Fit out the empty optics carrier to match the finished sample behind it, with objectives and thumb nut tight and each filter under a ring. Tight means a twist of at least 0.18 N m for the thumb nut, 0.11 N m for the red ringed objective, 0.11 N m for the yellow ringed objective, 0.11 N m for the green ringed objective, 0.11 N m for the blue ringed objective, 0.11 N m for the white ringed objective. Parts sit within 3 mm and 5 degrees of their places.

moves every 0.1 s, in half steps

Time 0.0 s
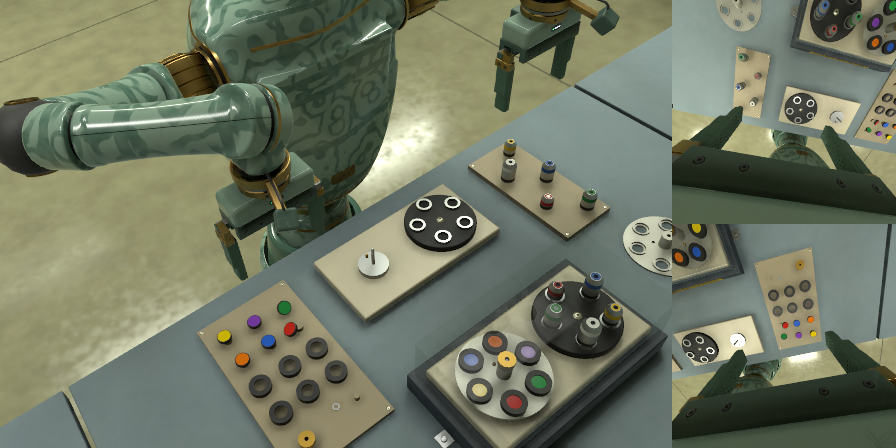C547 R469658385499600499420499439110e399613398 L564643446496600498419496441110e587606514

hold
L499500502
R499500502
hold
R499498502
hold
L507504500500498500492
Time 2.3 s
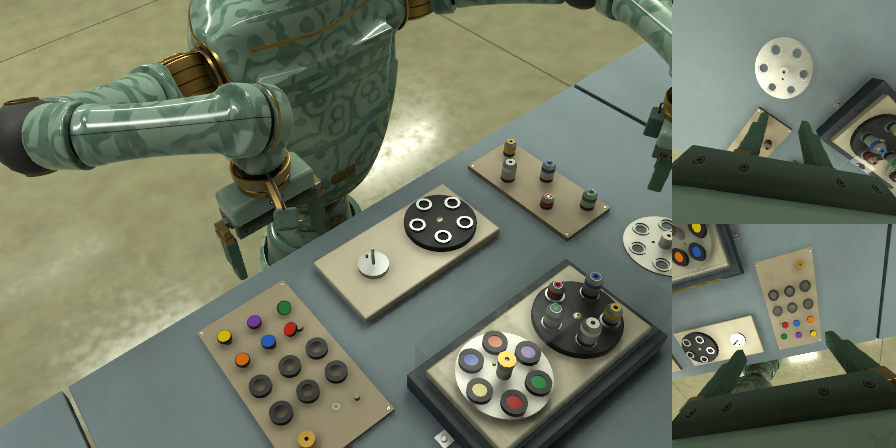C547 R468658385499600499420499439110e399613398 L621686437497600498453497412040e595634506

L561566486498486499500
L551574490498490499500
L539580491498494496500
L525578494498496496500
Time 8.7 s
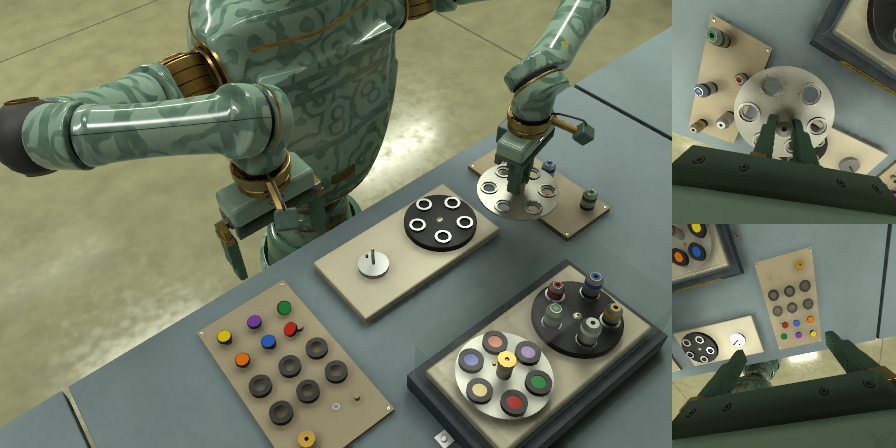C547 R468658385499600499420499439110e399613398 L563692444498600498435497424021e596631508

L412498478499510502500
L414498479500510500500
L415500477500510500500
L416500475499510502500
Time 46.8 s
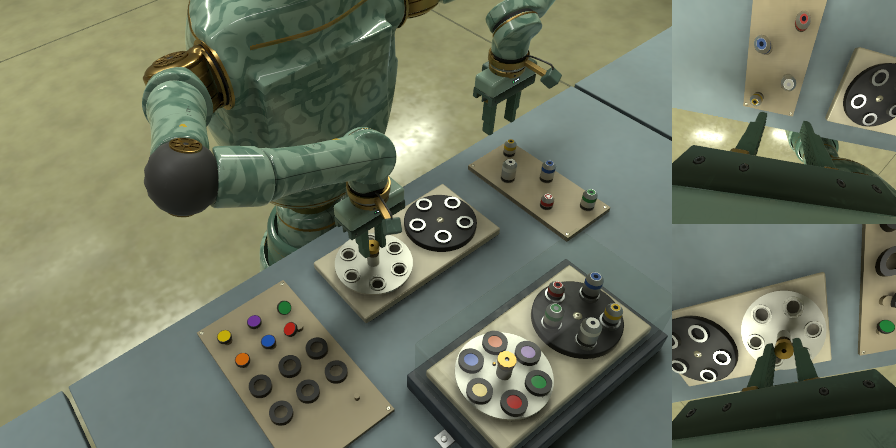C547 R498711428499600500420499439025e443626390 L565693487496600499419496441047e599637551

hold
R499500502
hold
R499502502
hold
R499498502
hold
hold
hold
hold
hold
R499498502500500500506
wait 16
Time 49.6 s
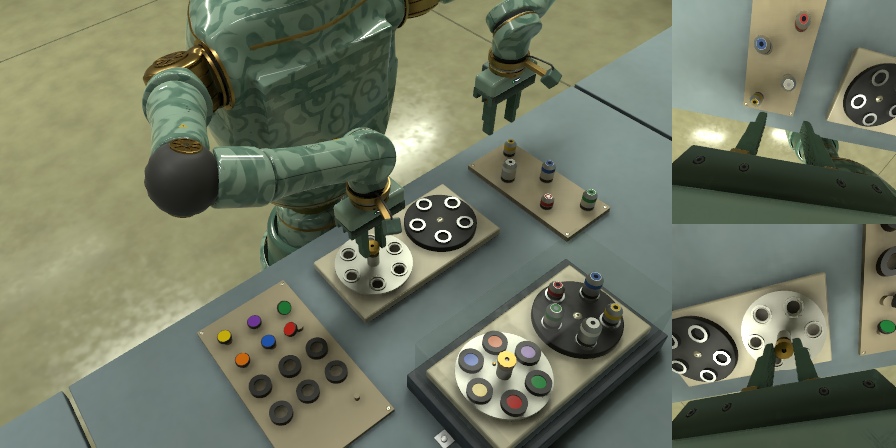C547 R498711428499600500420499439025e443626390 L565693487496600499419496441047e599637551

R499498502500506500500
R499498502500518500500
R499498502500528500500
R499498502500532500500
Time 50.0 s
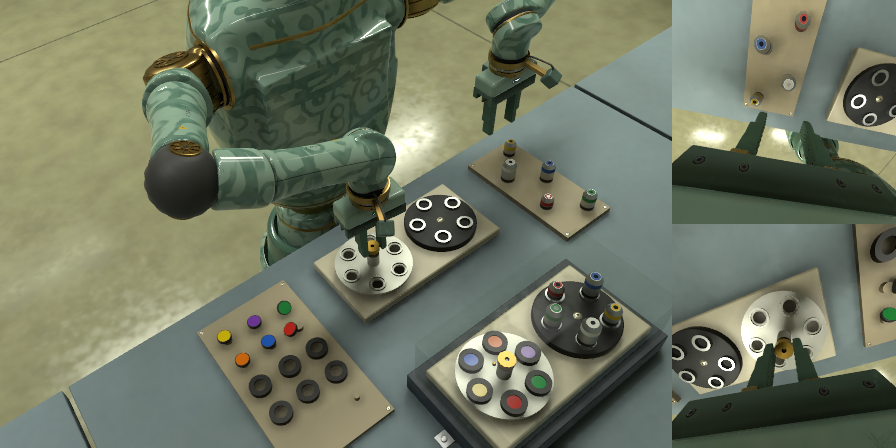C547 R499711428499600500412499452025e443627390 L565693487496600499419496441047e599637551

R499498502500532500500
R499498502500530500500
R499498502500530500500
R499498502500530500500
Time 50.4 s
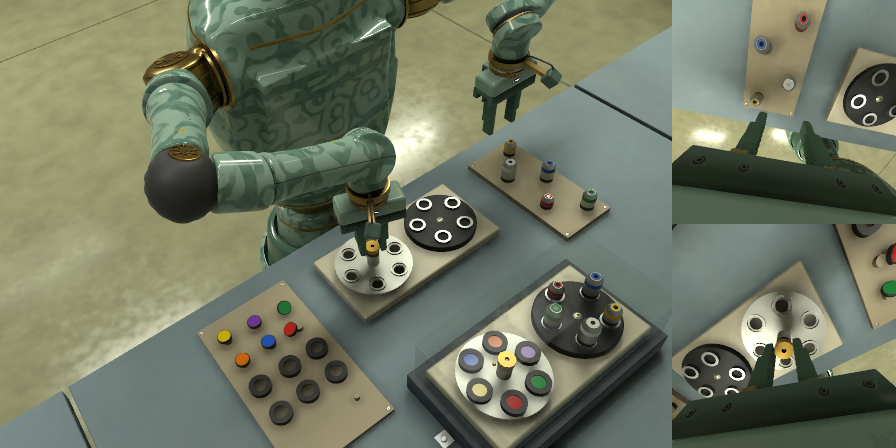C547 R499711428499600500403499474025e443628389 L565693487496600499419496441047e599637551

R499498502500530500500
R499498502500530500500
R499498502500530500500
R501498503500530500500
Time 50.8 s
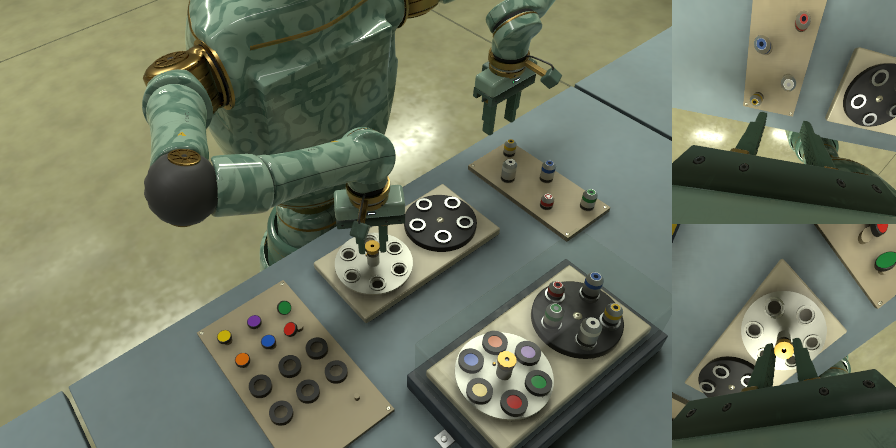C547 R499711428499600500400499496025e442629389 L565693487496600499419496441047e599637551

R501498503500532500500
R501498503500532500500
R499498502500530500500
R499498502500530500500
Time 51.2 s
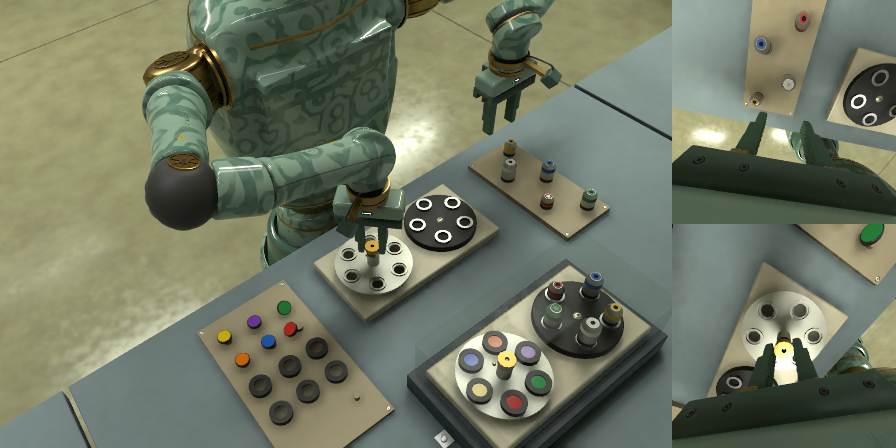C547 R500711428499600500402499520025e442631389 L565693487496600499419496441047e599637551

R499498502502530501500
R499498502502530501500
R499498502500524500500
hold
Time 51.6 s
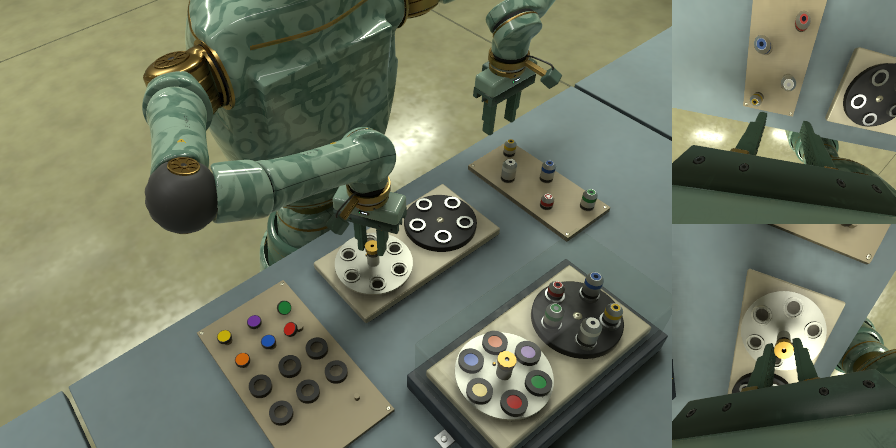C547 R500711428499600500408499538025e442632388 L565693487496600499419496441047e599637551

hold
hold
R499498502500516500500
R499498502500546500500
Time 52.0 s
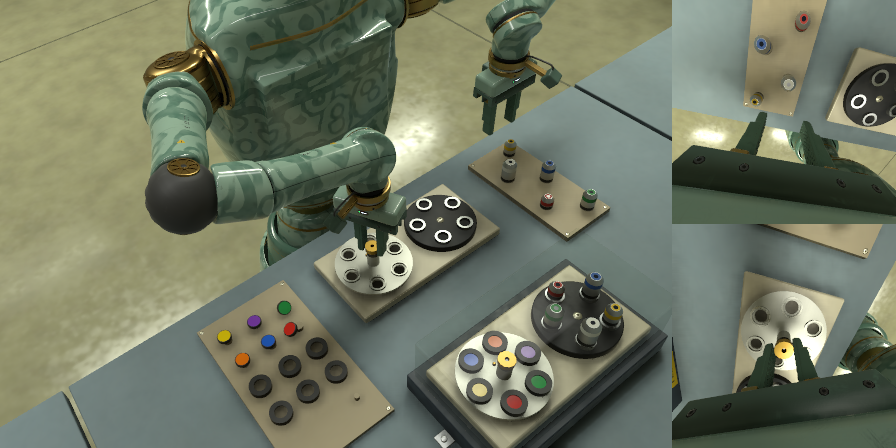C547 R500711428499600500412499547025e442633388 L565693487496600499419496441047e599637551

R499498502500568500500
R499498502500574500500
R499498502500574500500
R499498502500572500500
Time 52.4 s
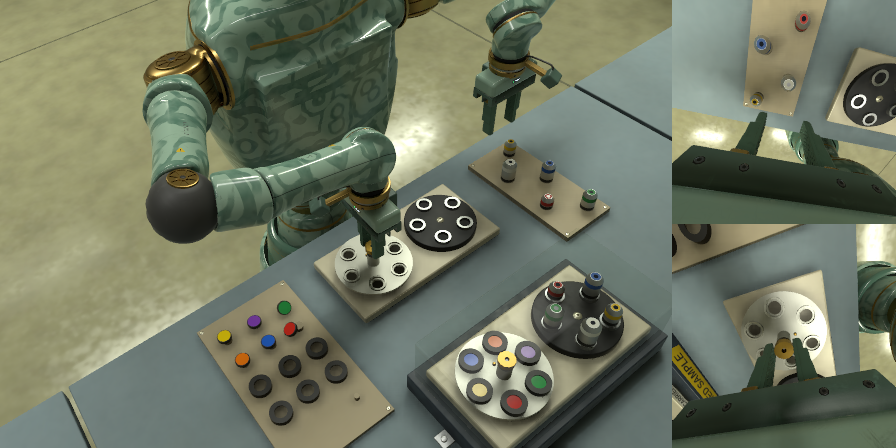C547 R500711427499600501450499586025e441636388 L565693487496600499419496441047e599637551

R499498502501574498500
R499498502501574498500
R499498502500574500500
R499498502500572500500
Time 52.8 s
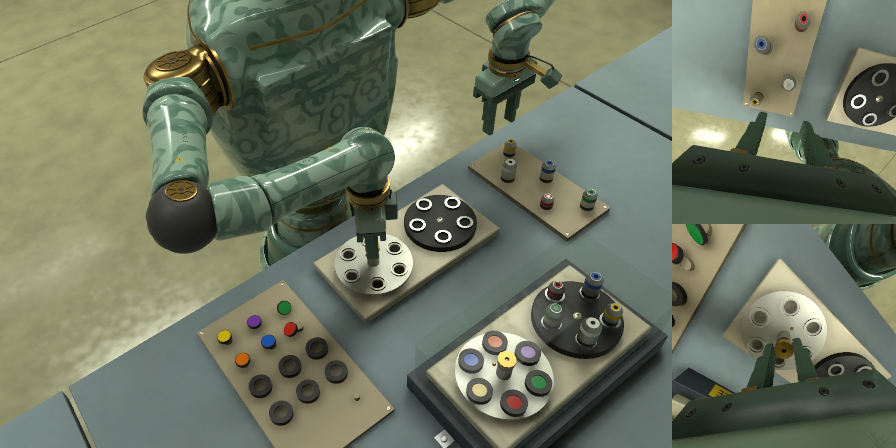C547 R500711426500600501503499600025e440640387 L565693487496600499419496441047e599637551

R499498502500574500500
R499498502500574500500
R499498502500574500500
R499498502500572500500
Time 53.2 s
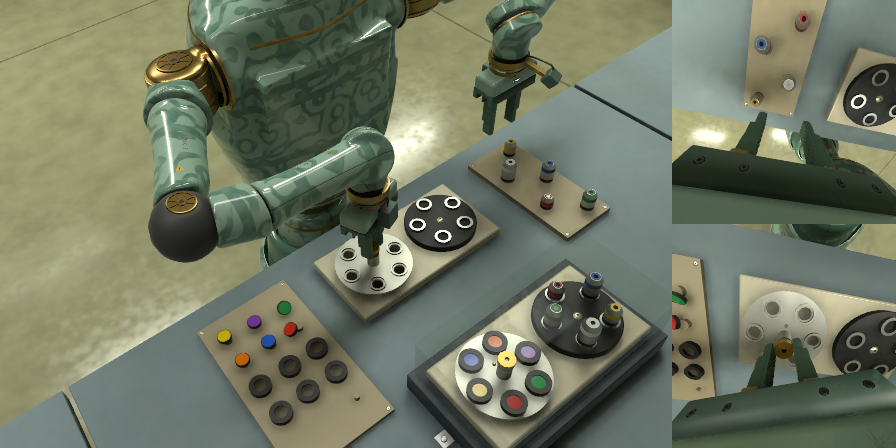C547 R500711426501600501556499583025e439644387 L565693487496600499419496441047e599637551

R499498502502574501500
R499500502502574501500
R499500502500574500500
R499498502500572500500
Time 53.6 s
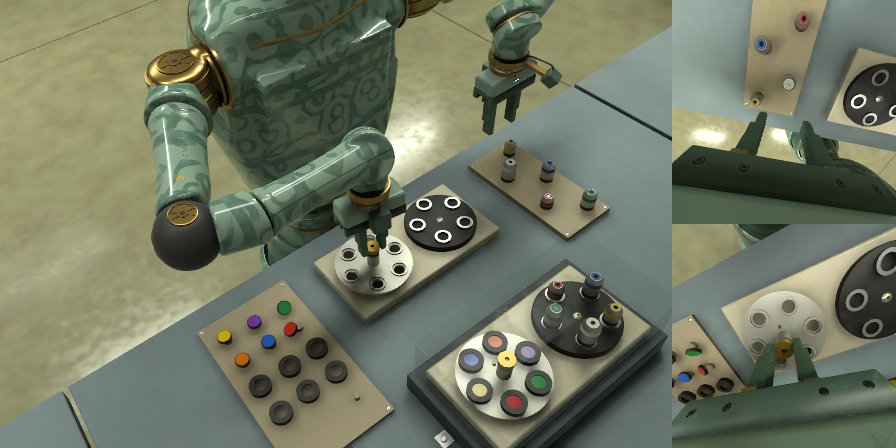C547 R499711425501600500591499541025e439649387 L565693487496600499419496441047e599637551

R499498502500572500500
R499498502500574500500
R499498502500574500500
R499498502501574498500
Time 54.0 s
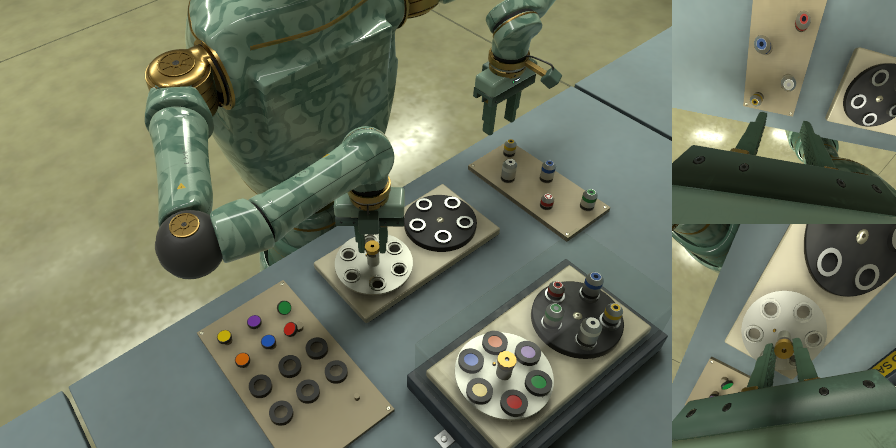C547 R498711426501600500599499486025e439654387 L565693487496600499419496441047e599637551

R499498502501574498500
R499498502500572500500
R499498502500572500500
R499498502500574500500
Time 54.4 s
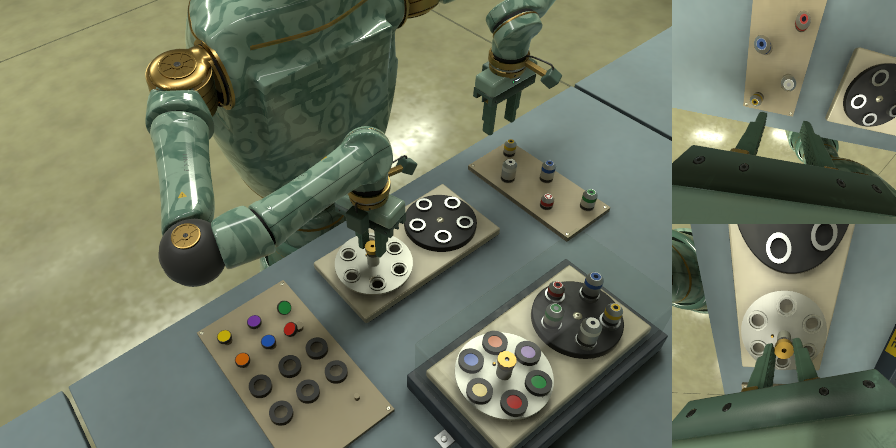C547 R498711426501600499577498436025e438659388 L565693487496600499419496441047e599637551

R499498502502574501500
R499498502503574499500
R499498502500572500500
R499498502500572500500
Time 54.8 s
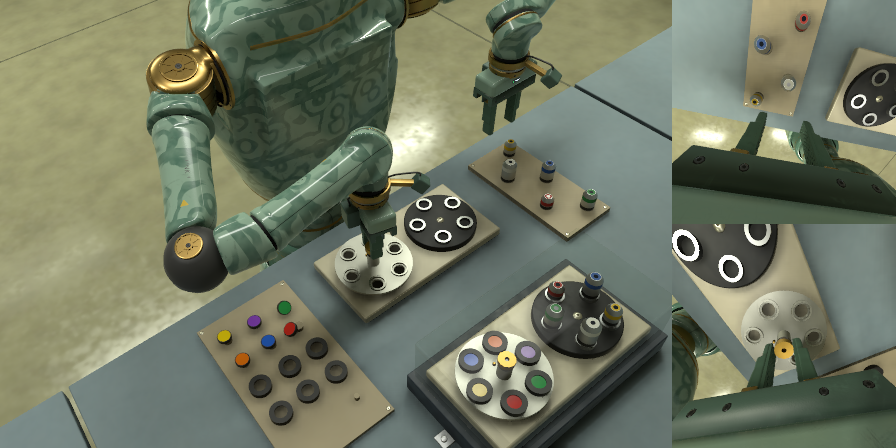C547 R497711427500600498532498405025e438664389 L565693487496600499419496441047e599637551

R499500502500556500500
R499500502500528500500
hold
hold
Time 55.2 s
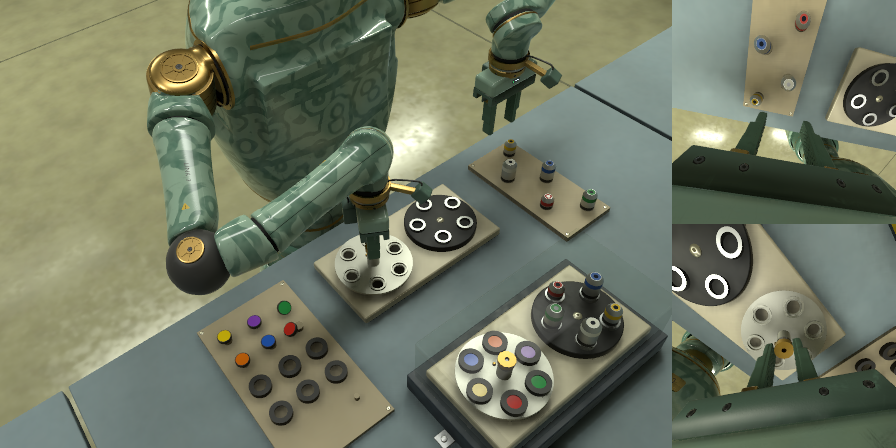C547 R497711427500600498512498401025e438666389 L565693487496600499419496441047e599637551

R499500502500500500514
hold
hold
R500498500
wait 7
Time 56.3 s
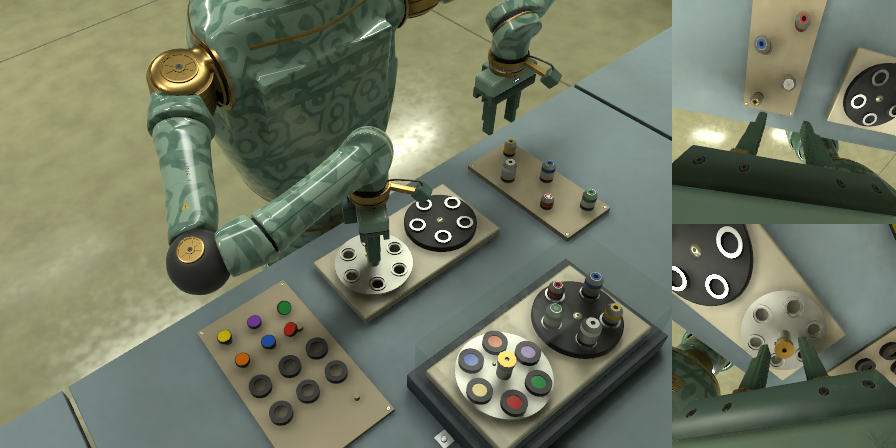C547 R497711427500600498512498401039e438666389 L565693487496600499419496441047e599637551

R500500500500486500500
R500500500500462500500
R500498500500444500500
R497498501500438500500
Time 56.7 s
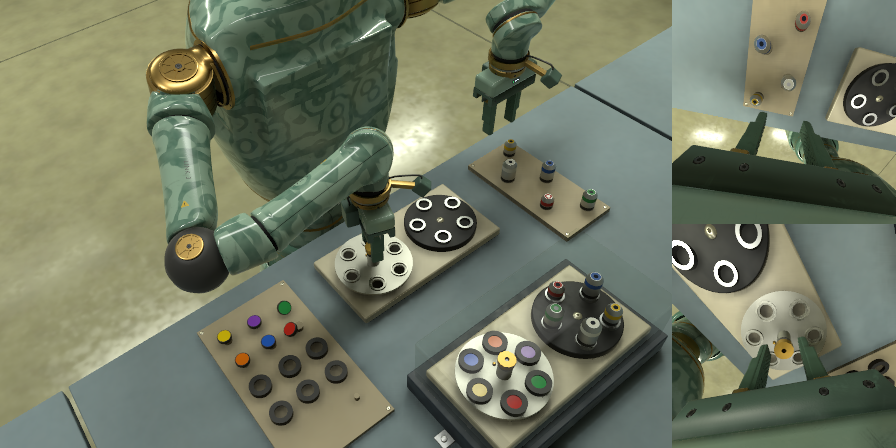C547 R498711427501600499536498407039e438664389 L565693487496600499419496441047e599637551

R497498501500438500500
R499500502500440500500
R500500500500440500500
R498500499500440500500
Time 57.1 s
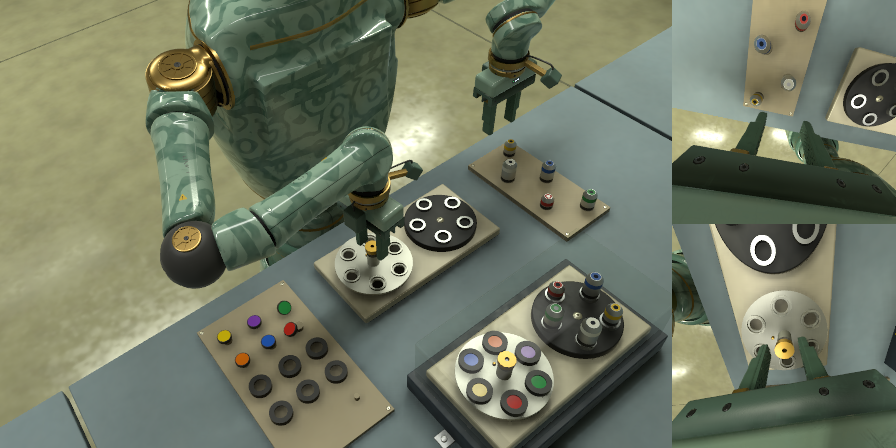C547 R498711426501600499575499433039e438660388 L565693487496600499419496441047e599637551

R498498499500440500500
R500498500500440500500
R499498502500438500500
R499498502500438500500
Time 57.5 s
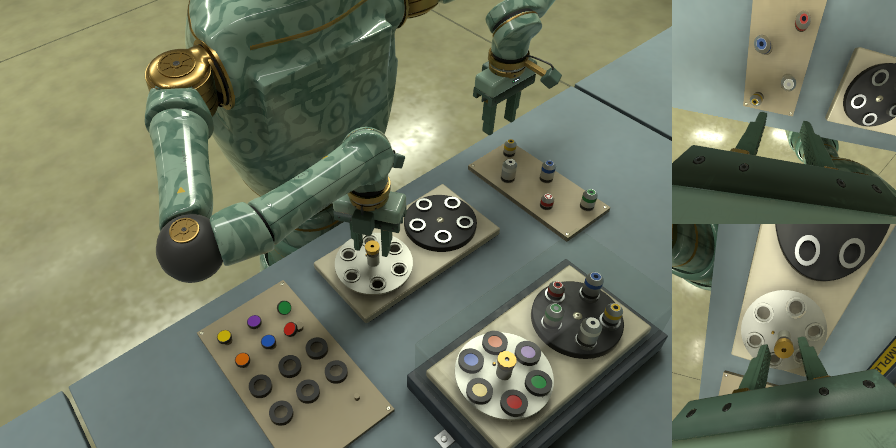C547 R498711425501600500597499474039e438655387 L565693487496600499419496441047e599637551

R500500500500440500500
R500500500501440498500
R500500500501440498500
R499498502498438499500
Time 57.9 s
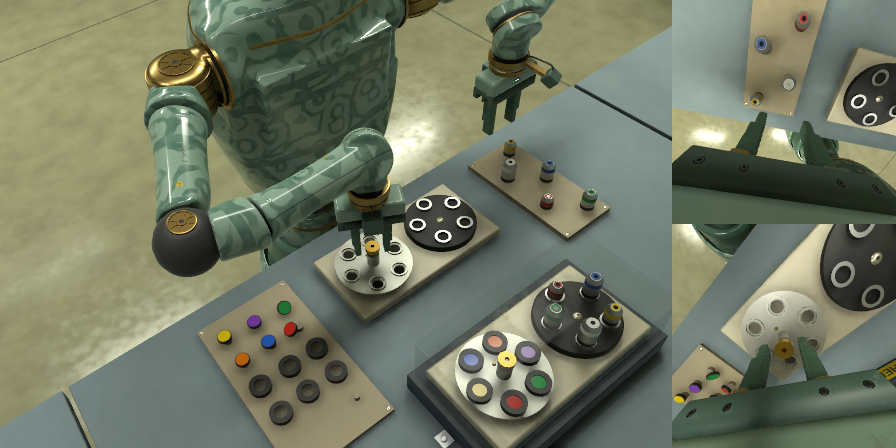C547 R499711425502600501598498519039e438652387 L565693487496600499419496441047e599637551

R499498502498438499500
R499498502500440500500
R500500500500440500500
R500498500500440500500
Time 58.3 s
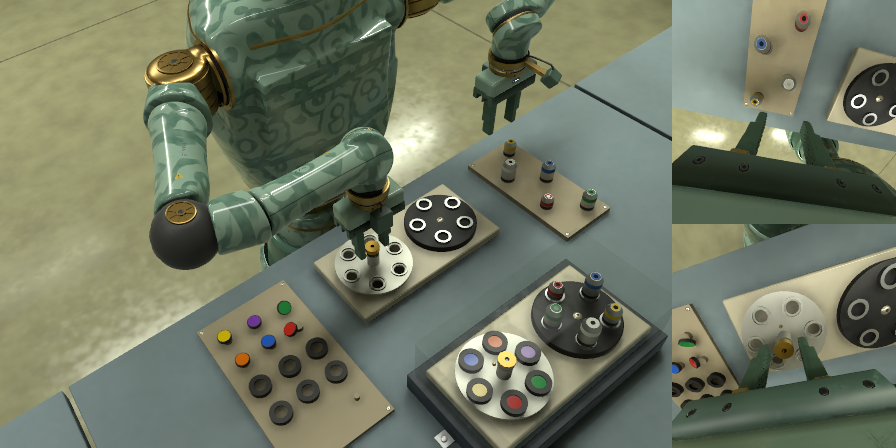C547 R500711425502600501579498562039e439648387 L565693487496600499419496441047e599637551

R500498500500440500500
R500498500500438500500
R499500502500438500500
R499500502500440500500
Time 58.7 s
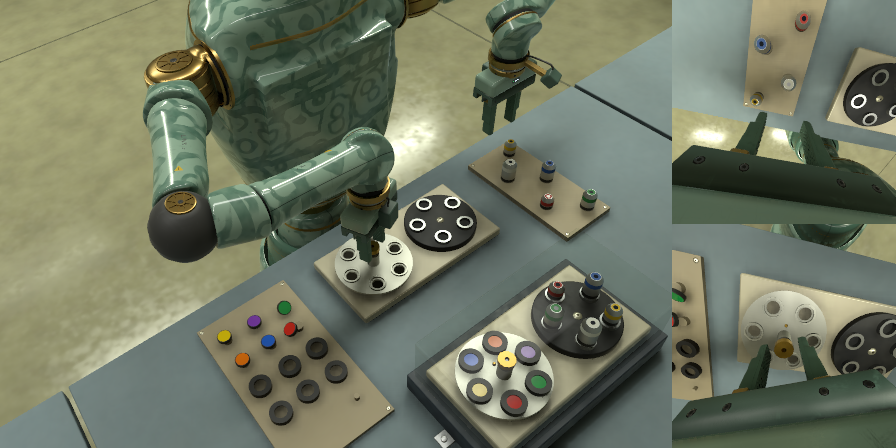C547 R500711426501600501542498591039e439644387 L565693487496600499419496441047e599637551

R500500500500440500500
R500498500500440500500
R499498502500438500500
R499498502500452500500
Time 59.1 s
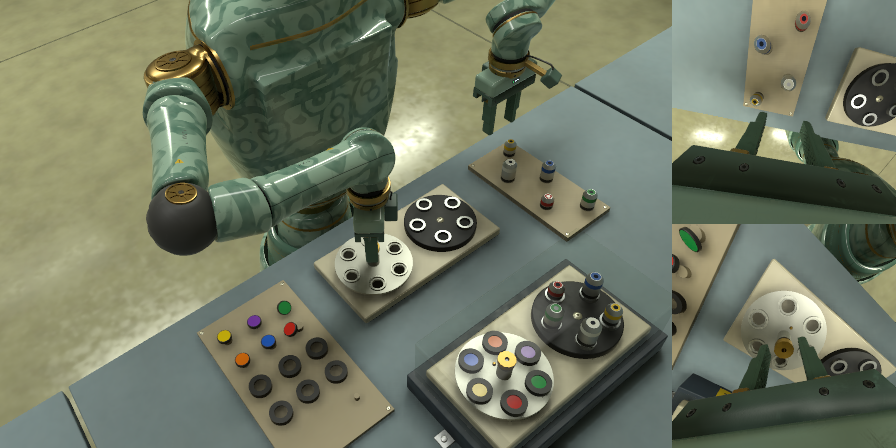C547 R501711427500600502497498600039e440641387 L565693487496600499419496441047e599637551

R500498500500478500500
hold
hold
hold
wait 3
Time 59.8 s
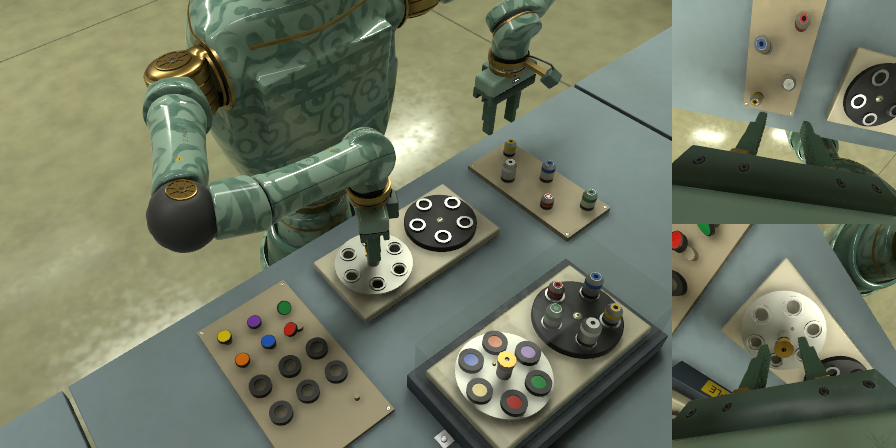C547 R501711427500600502488498599039e440640387 L565693487496600499419496441047e599637551

R497500501500500500496
hold
R500500500500500500496
hold
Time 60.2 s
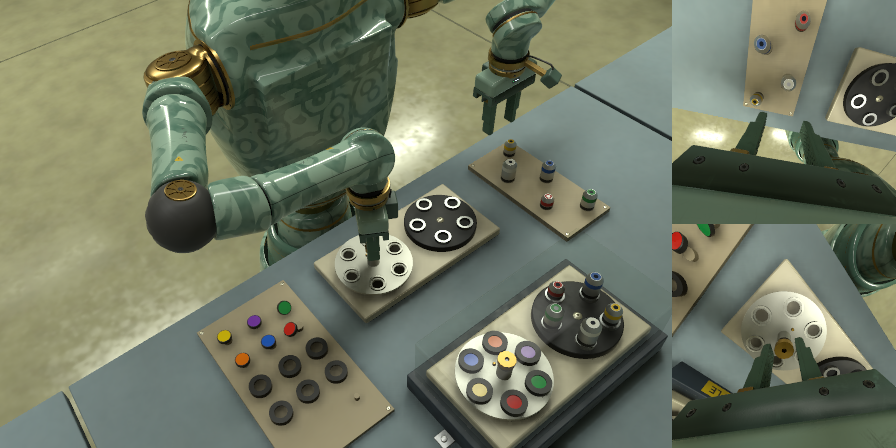C547 R500711427500600502488498599031e440640387 L565693487496600499419496441047e599637551

R499498502500500500496
R499498502
R500500500500500500496
R500500500
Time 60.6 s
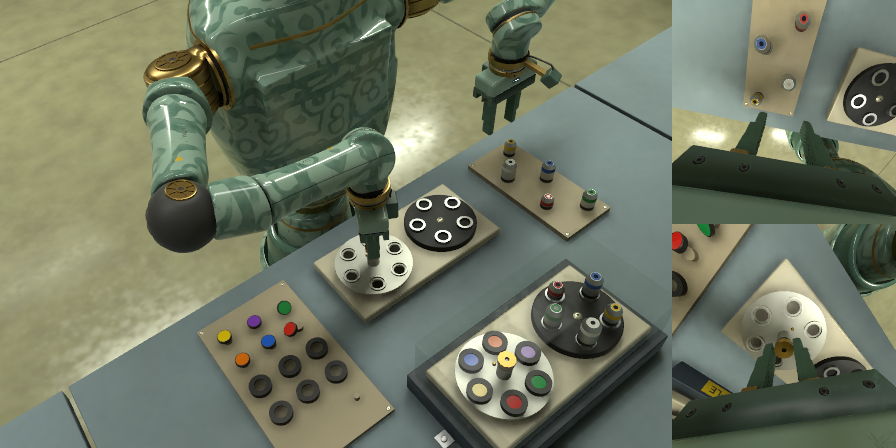C547 R500711427500600502488498599025e440640387 L565693487496600499419496441047e599637551

R500500500500500500496
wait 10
R499500502
hold
hold
hold
hold
hold
hold
R499500502500518500500
R500500500500550500500
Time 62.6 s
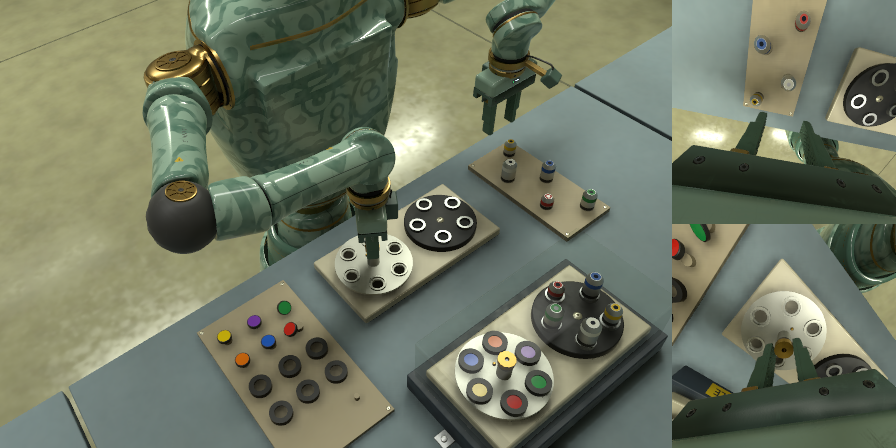C547 R500711426500600502498498600025e440640387 L565693487496600499419496441047e599637551

R500498500500572500500
R500498500500578500500
R500498500500578500500
R500498500500580500500
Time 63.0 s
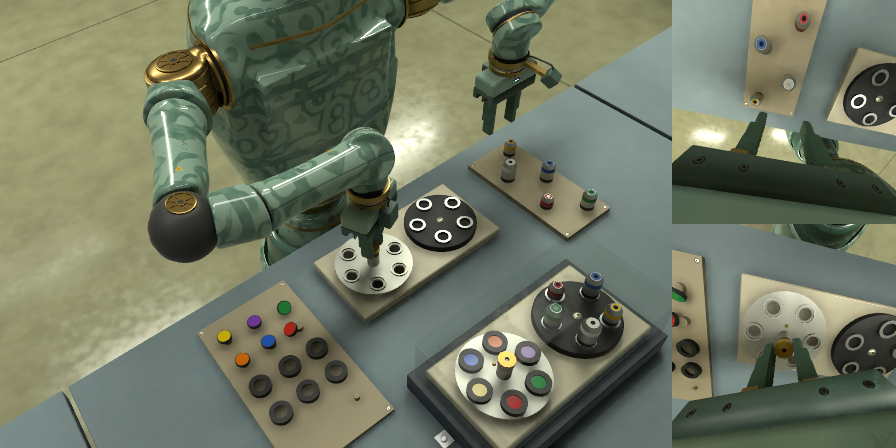C547 R500711426501600501554498584025e439645387 L565693487496600499419496441047e599637551

R500498500500580500500
R500500500500578500500
R500500500500578500500
R500500500500580500500
